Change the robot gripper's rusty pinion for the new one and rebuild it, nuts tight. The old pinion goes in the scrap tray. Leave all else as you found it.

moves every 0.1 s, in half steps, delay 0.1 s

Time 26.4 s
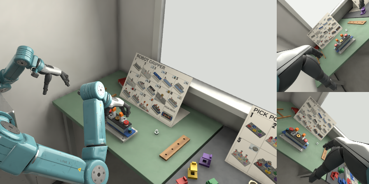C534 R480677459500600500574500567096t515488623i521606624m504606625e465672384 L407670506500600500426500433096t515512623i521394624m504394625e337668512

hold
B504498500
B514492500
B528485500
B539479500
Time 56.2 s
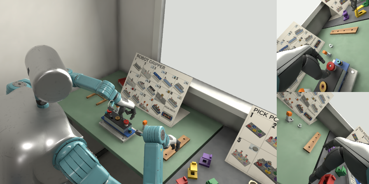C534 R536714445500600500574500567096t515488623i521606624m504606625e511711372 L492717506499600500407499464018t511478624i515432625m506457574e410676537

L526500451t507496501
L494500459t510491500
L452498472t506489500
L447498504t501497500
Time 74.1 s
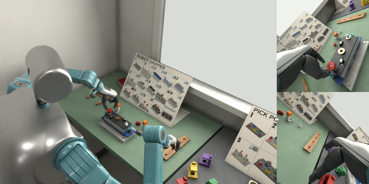C534 R536714445500600500574500567096t515488623i521606624m504606625e511711372 L469716529499600500407499464018t512477624i515431625m507457574e377673545

L524502451
L491502454t509493500
L451500466t507490499
L447498500t502496500
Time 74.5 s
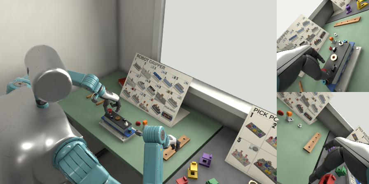C534 R536715445500600500574500567096t515488623i521606624m504606625e511711372 L468717520500600500407500464018t515477624i515431625m507457574e378674544

L475498533t499500500
L483500548
L477502555
L507502548i499509499
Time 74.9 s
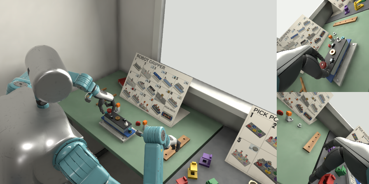C534 R536715445500600500574500567096t515488623i521606624m504606625e511711372 L463716525500600500407500464021t516475624i515423626m506457574e370672544

L552500530i500509499
L555498498i500502500e552502504
L527500468
L519498454i500499500
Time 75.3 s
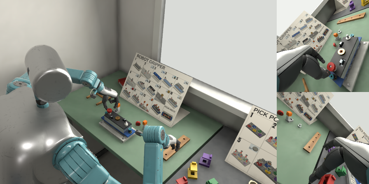C534 R536714445500600500574500567096t515488623i521606624m504606625e511711372 L469716529499600500407499464019t511478624i515432625m507457574e378672545

L524500449t508496500
L491500452t511491500
L450500468t508487499
L447500502t501496500
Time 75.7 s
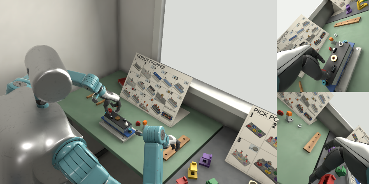C534 R536714445500600500574500567096t515488623i521606624m504606625e511711372 L469716519500600500407500464018t516476624i515431625m507457574e379674544

L471500532t498500500
L479500543
L476502553
L507504548t499501500i499509499
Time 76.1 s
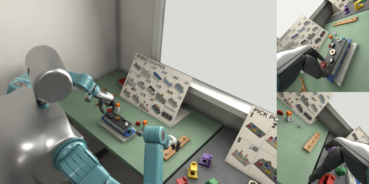C534 R536715445500600500574500567096t515488623i521606624m504606625e511711372 L463716525500600500407500464020t516475624i516422626m506457574e370672544

L550502530i500510499e544500505
L553502498i500503500
L527502468i499500500
L519498454i500499500
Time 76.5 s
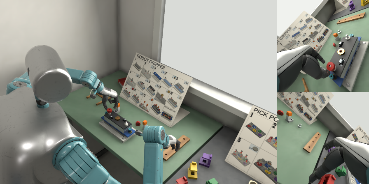C534 R536714445500600500574500567096t515488623i521606624m504606625e511711372 L469717529499600500407499464018t510478624i515432625m507457574e378673545

L523500453t508496500i500499500
L493500456t511491500
L452500468t508488499
L447500502t501497500
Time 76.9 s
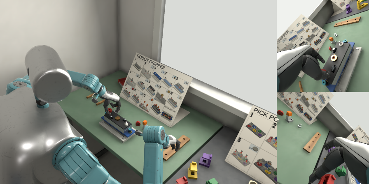C534 R536714445500600500574500567096t515488623i521606624m504606625e511711372 L469717520500600500407500464017t516476625i515431625m507457574e379674544

L471500532t498500500
L479500545
L474500553t499501500
L506502541t499501500i499509499e500490502
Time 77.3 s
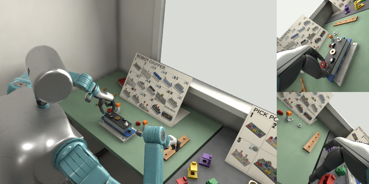C534 R536714445500600500574500567096t515488623i521606624m504606625e511711372 L462716525500600500407500464020t516475624i515423626m507457574e370672544

L551500526i500508499e548498503
L555500498i500502500
L527500470
L519498454i500499500
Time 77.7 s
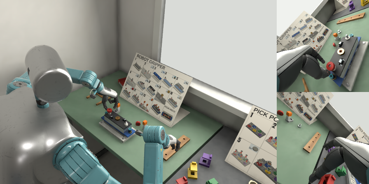C534 R536714445500600500574500567096t515488623i521606624m504606625e511711372 L469717529499600500407499464019t511478624i515432626m507457574e378672545

L523498453t507496500
L492498458t507491500
L450500472t504492499
L447498502t500498500
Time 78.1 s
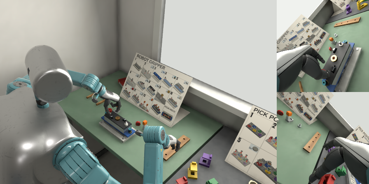C534 R536715445500600500574500567096t515488623i521606624m504606625e511711372 L469716520500600500407500464017t516476625i515431625m507457574e379674544

L473500532
L481502548t498501500
L472504552t499501500
L491504531i500509499
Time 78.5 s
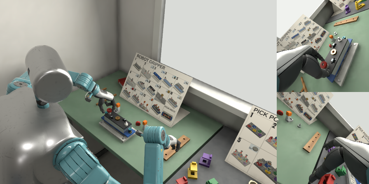C534 R536714445500600500574500567096t515488623i521606624m504606625e511711372 L462716526500600500407500464019t516475625i514424626m507457574e370672544

L525500510i501507499
L536500489i500502500
L524500477i500499500e532500503
L509500481
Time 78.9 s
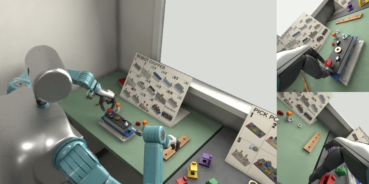C534 R536714445500600500574500567096t515488623i521606624m504606625e511711372 L466716527500600500407500464016t515476625i515432625m507457574e375672545

hold
L500500498
hold
hold
hold
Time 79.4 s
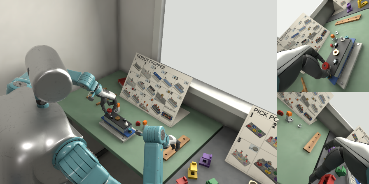C534 R536714445500600500574500567096t515488623i521606624m504606625e511711372 L466716525500600500407500464017t515476625i515431625m507457574e376672545

Lt500494500i500505500
hold
Lt500494500i500505500
Lt500498499i500503499
Lt500492498i501508498m500500498
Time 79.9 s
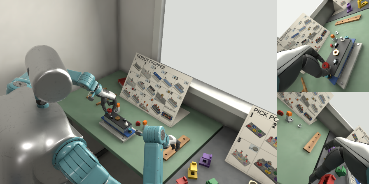C534 R536714445500600500574500567096t515488623i521606624m504606625e511711372 L466716525500600500407500464012t515472625i515434626m507457574e376672545

Lt501486496i502514496m500500497
L500500500500492500500t501484495i502515495m500500497
L500498500500476500500t501484495i502516495m500500497
L500498500500464500500m500500497
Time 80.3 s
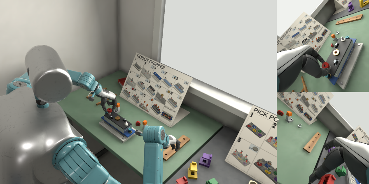C534 R536714445500600500574500567096t515488623i521606624m504606625e511711372 L466716525500600500410500457010t516471624i515435625m507456571e377673545

L500498498500460500500m500500497
L500498498500462500500m500500497
L500496500500462500500
L500496500502470500500m500500497
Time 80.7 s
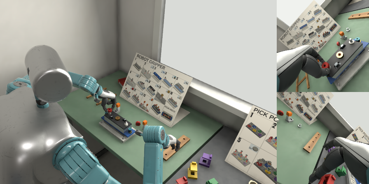C534 R536714445500600500574500567096t515488623i521606624m504606625e511711372 L466716525500600499426500433010t515471624i515435625m507456567e384675544

L500494500502484500500
L500490500m500500497
L500482502
L507468507
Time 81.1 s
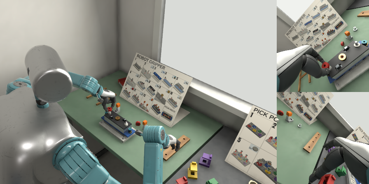C534 R536714445500600500574500567096t515488623i521606624m504606625e511711372 L466713525500600500431500428010t515471624i515435625m507456564e386675544

L520454515m500499499
L542462529e530474503
L566488546
L578520557
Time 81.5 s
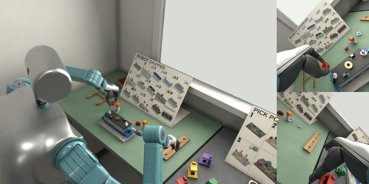C534 R536714445500600500574500567096t515488623i521606624m504606625e511711372 L475707531500600500431500428010t515471624i515435625m507455563e392670544

L577548554
L562572546
L544594533
L527600520e513538484
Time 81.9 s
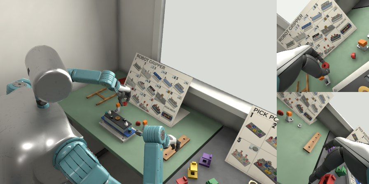C534 R536714445500600500574500567096t515488623i521606624m504606625e511711372 L488721541499600500431499428010t515471624i515435625m507455563e400677541

L515592508
L506570503
L500548500
L500524500
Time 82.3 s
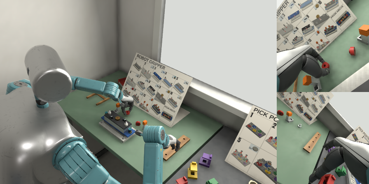C534 R536714445500600500574500567096t515488623i521606624m504606625e511711372 L490736542500600500431500428010t515471624i515435625m507455563e401683538

hold
hold
hold
Lt500492498i501508498
L500498500t499500500i500501500
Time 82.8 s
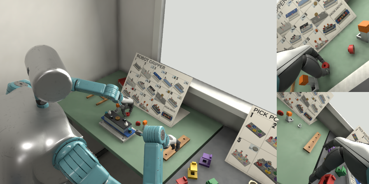C534 R536714445500600500574500567096t515488623i521606624m504606625e511711372 L490737542500600500431500428010t515471624i515435625m507455563e401683538

L498496500t500501500i500499500
L498494500t500501500i500498500
L500486500t500502500i500498500
L500474498t500502500i500498500
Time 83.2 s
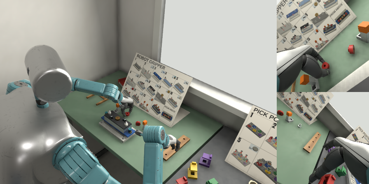C534 R536714445500600500574500567096t515488623i521606624m504606625e511711372 L490735542500600500431500428014t515473624i515432625m507455563e401683538

L497452491t500509500i500492500m500501504
L493434481t500513500i500487500m500502507
L486426461t500517500i500483500m500502507e500468510
L479430442t500518500i500483500m499500506e500470510
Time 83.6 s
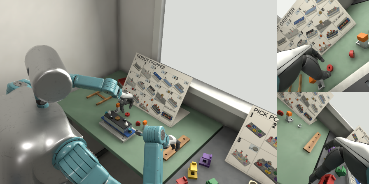C534 R536714445500600500574500567096t515488623i521606624m504606625e511711372 L488723537501600500431501428032t515486625i515419626m507457569e400678540

L471446427m499499504e505480505
L466464418m500499503
L470478419
L473488427t500501500m500500501
